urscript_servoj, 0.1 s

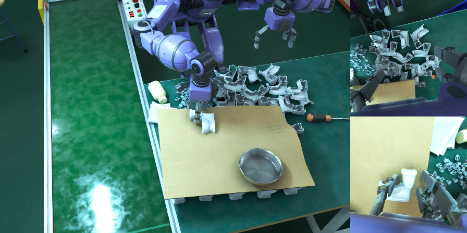R joints 125 67 -67 70 -90 100 141, 751 -248 131, 5 -3 -100, -94 33 -6, 60. L joints 131 69 -53 104 -71 115 -110, 558 125 251, 0 0 -100, 0 100 0, 128. Torso joints 216. Camera 1582 -552 1185, -61 16 -78, 23 97 1
servoj([2.1745, 1.1671, -1.1686, 1.2234, -1.5783, 1.7489, 2.4591]) # right
rq_move(135) # right
servoj([2.2811, 1.2127, -0.9197, 1.8137, -1.2381, 2.0114, -1.9127]) # left
rq_move(0) # left
set_torso([0.216])

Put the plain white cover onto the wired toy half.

rq_move(195) # right
